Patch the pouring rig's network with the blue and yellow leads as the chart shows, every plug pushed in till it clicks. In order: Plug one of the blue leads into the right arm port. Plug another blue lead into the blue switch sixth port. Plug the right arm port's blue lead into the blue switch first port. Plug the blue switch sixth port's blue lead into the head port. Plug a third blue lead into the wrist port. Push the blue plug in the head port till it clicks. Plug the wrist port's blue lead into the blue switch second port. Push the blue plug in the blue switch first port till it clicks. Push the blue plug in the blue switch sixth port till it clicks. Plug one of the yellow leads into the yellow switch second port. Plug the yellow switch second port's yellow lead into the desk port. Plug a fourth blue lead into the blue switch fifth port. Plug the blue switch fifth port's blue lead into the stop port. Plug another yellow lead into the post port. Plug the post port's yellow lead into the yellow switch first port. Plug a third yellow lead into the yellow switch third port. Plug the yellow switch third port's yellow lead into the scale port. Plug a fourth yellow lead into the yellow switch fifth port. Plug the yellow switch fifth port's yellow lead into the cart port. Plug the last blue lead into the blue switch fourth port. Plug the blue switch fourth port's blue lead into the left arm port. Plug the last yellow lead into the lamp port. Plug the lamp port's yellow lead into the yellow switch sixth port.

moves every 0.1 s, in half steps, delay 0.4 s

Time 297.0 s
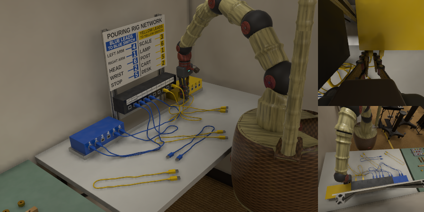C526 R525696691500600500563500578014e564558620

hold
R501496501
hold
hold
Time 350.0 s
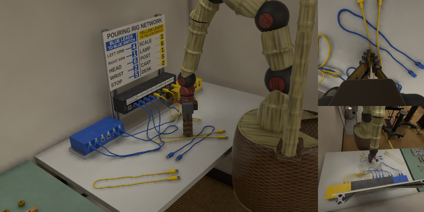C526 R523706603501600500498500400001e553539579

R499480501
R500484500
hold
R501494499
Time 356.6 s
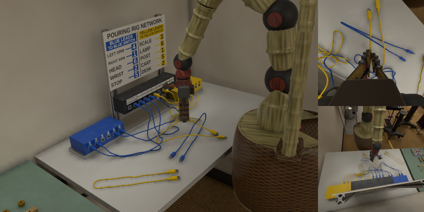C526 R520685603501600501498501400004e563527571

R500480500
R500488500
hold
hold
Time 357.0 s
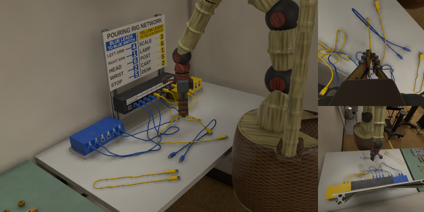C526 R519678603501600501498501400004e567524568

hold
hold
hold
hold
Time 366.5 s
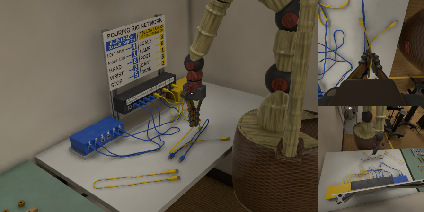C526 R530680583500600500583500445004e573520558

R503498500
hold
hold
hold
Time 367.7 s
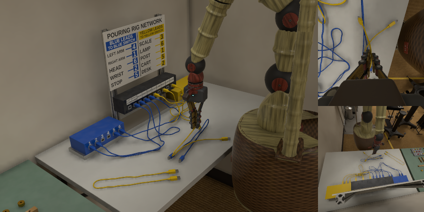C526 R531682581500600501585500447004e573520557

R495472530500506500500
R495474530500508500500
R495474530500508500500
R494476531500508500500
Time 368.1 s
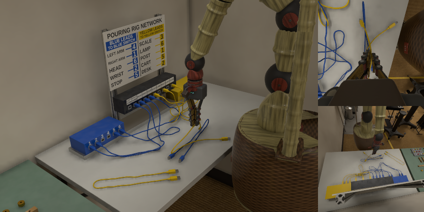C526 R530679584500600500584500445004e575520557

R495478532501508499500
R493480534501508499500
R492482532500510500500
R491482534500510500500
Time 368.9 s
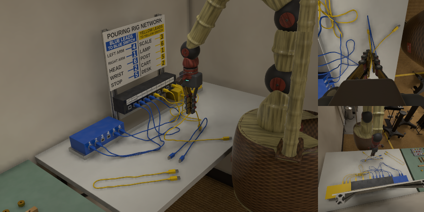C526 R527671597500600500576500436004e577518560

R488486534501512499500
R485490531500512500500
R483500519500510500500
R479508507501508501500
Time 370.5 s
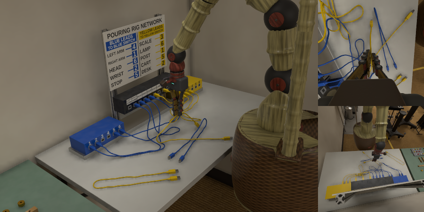C526 R513678603501600501564500423004e565524567

R489532488
R490532490
R490532490
R490532490
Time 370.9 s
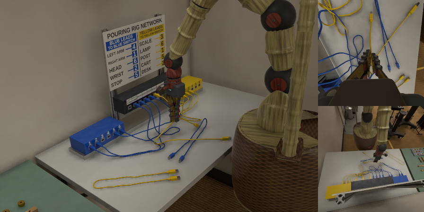C526 R509684600501600501564500423004e559528568

R492532491
R493532493
R496534493
R496532496
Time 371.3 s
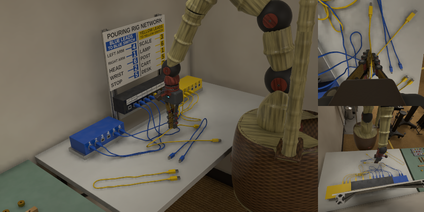C526 R507691598501600501564500423004e554532570

R497526497
R497516497
Re477506514
R501500499
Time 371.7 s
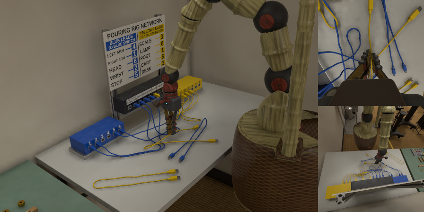C526 R505699596501600501564500423004e549537571

hold
hold
hold
hold
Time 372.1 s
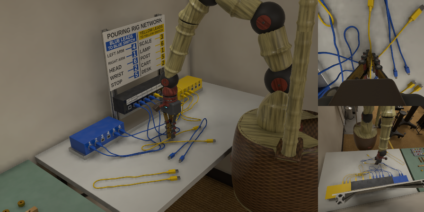C526 R504702596500600501564500423004e546540572

hold
hold
hold
hold
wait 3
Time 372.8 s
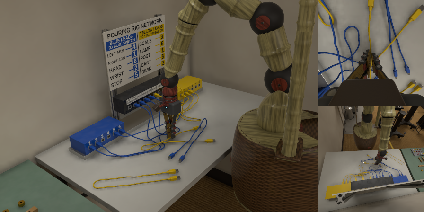C526 R504702596500600501564500423004e545540572

R503504500
R503508500500500500514
R503508500500500500510
hold
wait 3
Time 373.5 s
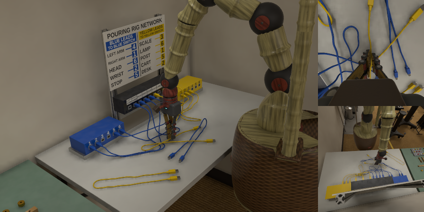C526 R504703596501600501564500423004e544540573

hold
hold
R506486506500500500507
R512476513500500500508
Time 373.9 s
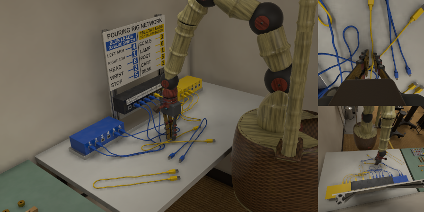C526 R504704596500600501564500423014e544541573

R526474528
R540482536500502500500
R547490541500504500500
R547494541500506500500
R547496538500506500500
R549496537500506500500
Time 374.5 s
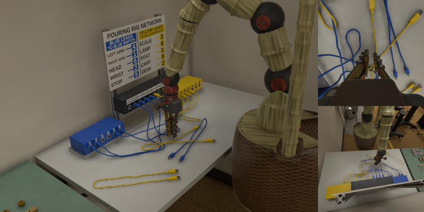C526 R506701598500600501564501423016e547538574

R551496534500506500500
R551498534501506499500
R551502534501506499500
R549506531501506499500
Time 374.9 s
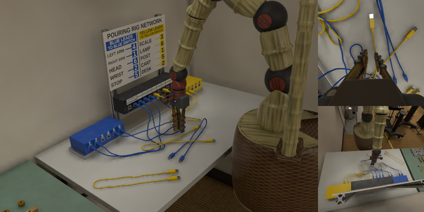C526 R515699607500600500562500421022e553537578

R540508525500506500500
R528506515
R515502507
R506498500501500499500
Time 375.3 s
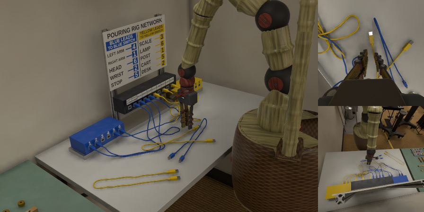C526 R525700614500600500558500419022e558536583

hold
hold
hold
hold
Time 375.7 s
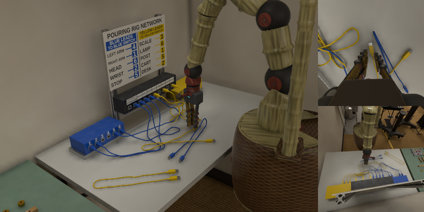C526 R531702618500600500556500417022e561537587

hold
hold
hold
hold
hold
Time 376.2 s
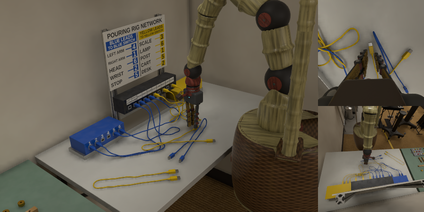C526 R531701618500600500556500417022e561537587

R504500499500492500500
R506502497500484500500
R507508496500482500500
R507510496500484500500
R506514497500490500500
R501514499
R501512499
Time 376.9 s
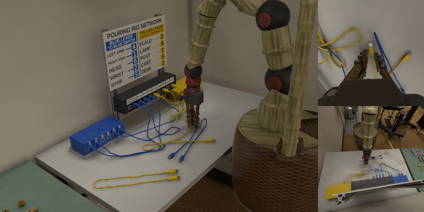C526 R532702618500600500562500421022e561537587

R501506499
hold
R501498499
R501498499500500500486
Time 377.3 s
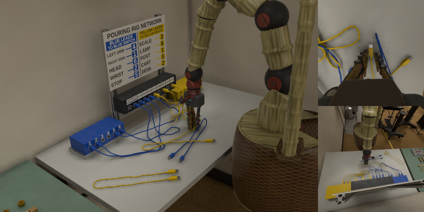C526 R532705618500600500566500425022e560539588

hold
hold
hold
hold
hold
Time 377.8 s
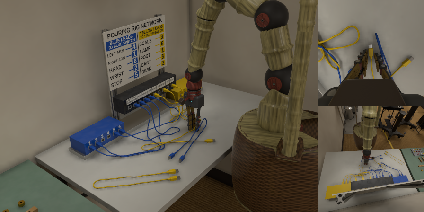C526 R532706618500600500566500425022e559540589

hold
hold
hold
hold
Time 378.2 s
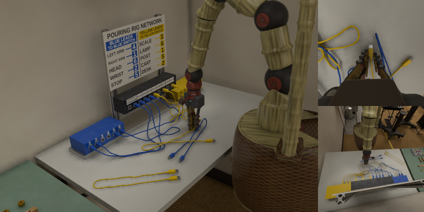C526 R532706618500600500566500425014e559540589

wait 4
R500482500500498500500
R496466501500496500500
R491446505500494500500
R489438505500492500500
R484432512500490500500
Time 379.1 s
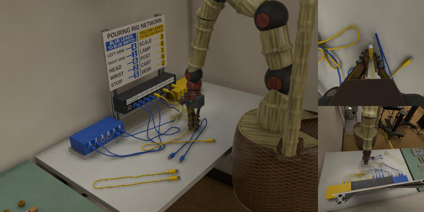C526 R532706618500600500566500425014e559540589

R483434517500490500500
R481436524500490500500
R482438528499490499500
R484442532499488499500
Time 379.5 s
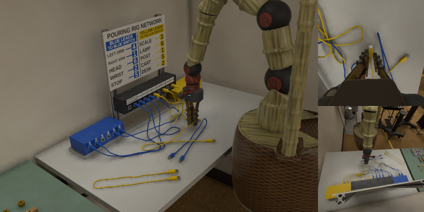C526 R531697619500600501569500428014e563534585

R488446536500486500500
R499458545500484500500
R513472551500482500500
R525486556500482500500
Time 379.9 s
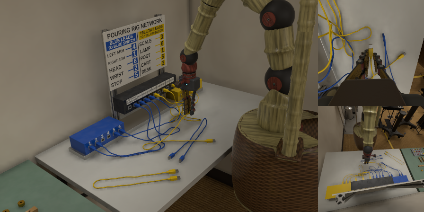C526 R527685623500600501574500433014e567529581

R532496557500484500500
R537500556501488499500
R537502556503490500500
R537502556503490500500
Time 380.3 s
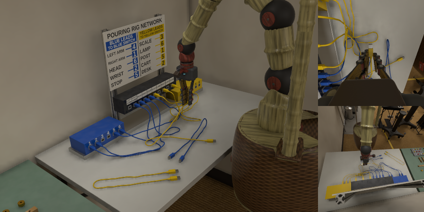C526 R526676632500600500581500442014e569527582

R537502556501490499500
R538502555501488499500
R535502555500488500500
R535502555501486501500
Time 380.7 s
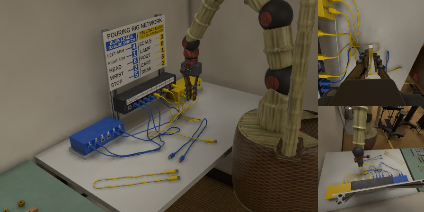C526 R532677644500600500586500450014e572528588

R535504555503484500500
R535506555501480499500
R533510555501478499500
R532512557501476499500
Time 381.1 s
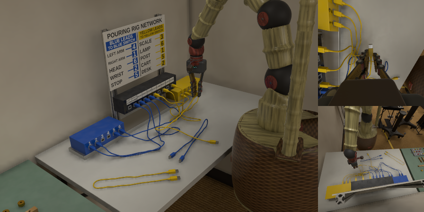C526 R540678656500600500590500457014e575531595

R531514556503474500500
R533514555501472501500
R533516552501468501500
R533516552501466499500
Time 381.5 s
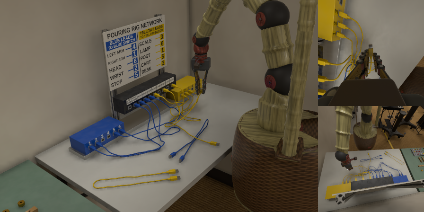C526 R546680668500600500595500469014e577535602

R531518550501464499500
R528518550501464499500
R527520549503462500500
R524518546503462500500
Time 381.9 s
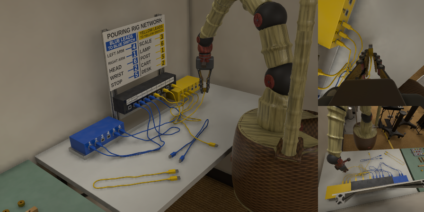C526 R552683680499600500599501489014e580541610

R520516542501462501500
R513514540500462500500
R505514537501460499500
R499514537501460499500
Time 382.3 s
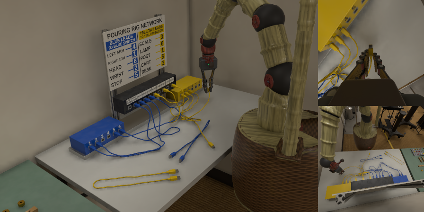C526 R558688691500600500599500515014e582547618

R495512535503462500500
R492510538501462501500
R485508539501462501500
R473506542503464500500
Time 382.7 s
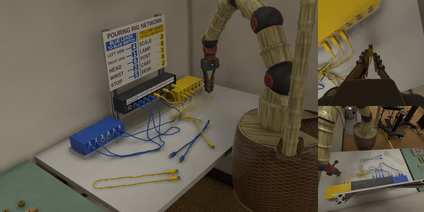C526 R560692700500600499591500542014e583554624

R465502544503470500500
R467498535503480500500
R474496522501490501500
R486494511501496501500
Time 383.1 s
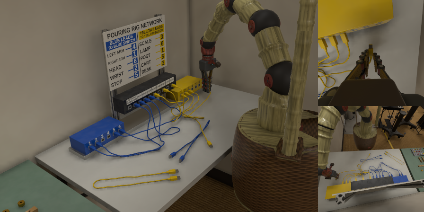C526 R558695708500600499576501565014e581561628

R496494501
hold
hold
hold
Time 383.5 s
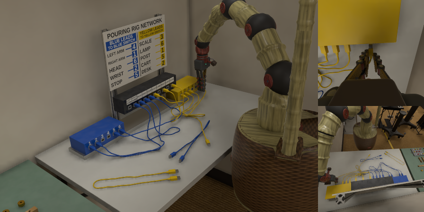C526 R551696715500600500565500576014e578567632

hold
hold
R502494496
hold
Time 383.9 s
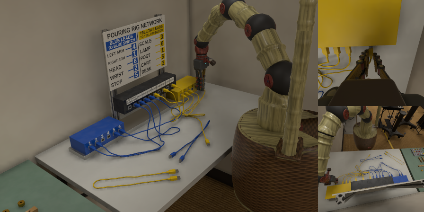C526 R551696716499600500565500576014e578567632

hold
hold
hold
hold
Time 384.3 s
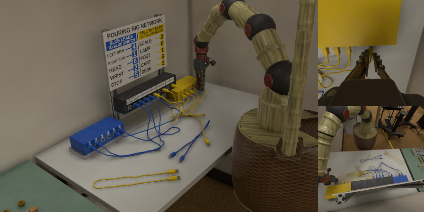C526 R551696716499600500565500576014e578567632

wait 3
R500496500500498500500
R501496501500496500500
R501496501
R500496500
R497496500
R496496501
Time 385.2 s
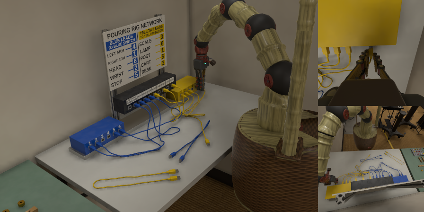C526 R551696716499600500564500576014e578567632

R497496503
R496496504
R496496504
R494496506
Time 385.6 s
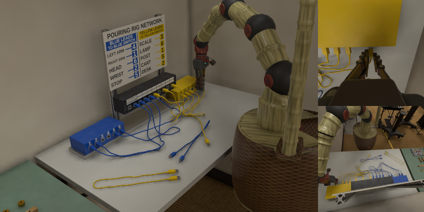C526 R550696717499600500564500577014e577568632

R496496504
R496496504
hold
hold
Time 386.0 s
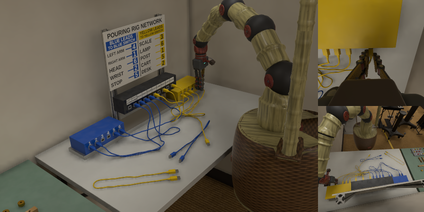C526 R550696717499600500564501577014e577569633

hold
hold
R496496504
R494496506
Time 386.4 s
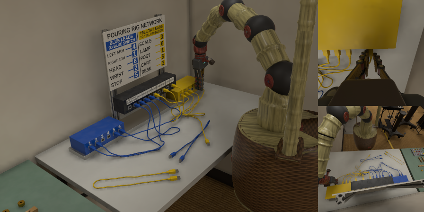C526 R549696717500600500564501577014e577570633

R491496508
R488496511504500502500
R487496512506500503500
R486496511
R486496511
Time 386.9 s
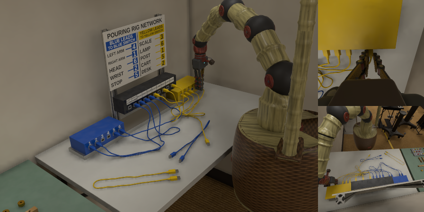C526 R549696718500600499564501577014e576570633

R486496514504500504500
R486496514
hold
hold
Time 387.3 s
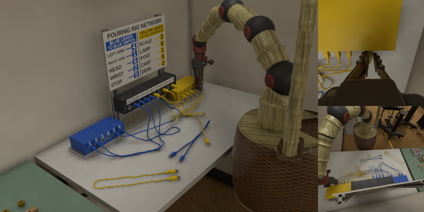C526 R548696718499600500564500577014e576571634

hold
hold
R491494508506500503500
R496494504504500502500
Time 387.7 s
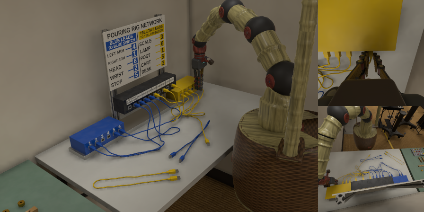C526 R548696718499600499564501577014e576572634

R501494499503500500500
R506494494
hold
hold
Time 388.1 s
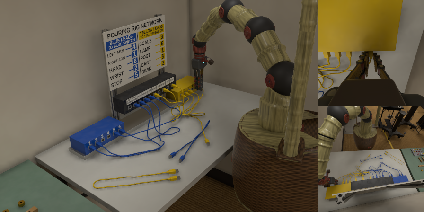C526 R548696718499600499564501577014e576572634

R502494496
R499494499500500500514
R499494499500500500507
hold
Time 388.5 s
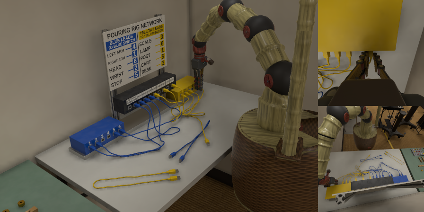C526 R548696718500600500563500577014e576570633

hold
hold
hold
hold
